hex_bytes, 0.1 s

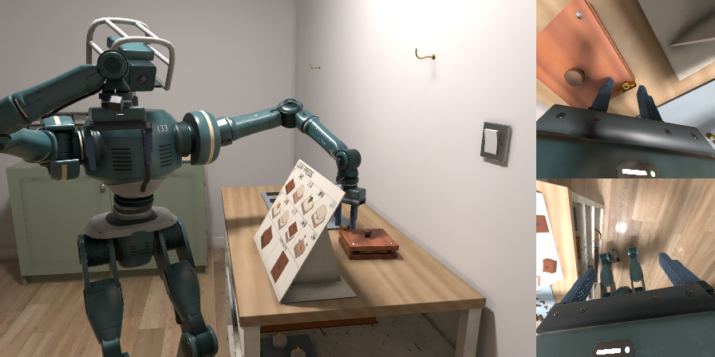R -329 182 929, 0 100 0, -85 0 -53, 110. L 247 448 1273, 0 100 0, -76 0 65, 42. Base. Camera 516, 0 23 97, 100 0 0

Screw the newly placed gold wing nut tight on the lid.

8008008008008008000008058017FF80480053F9E6800800800
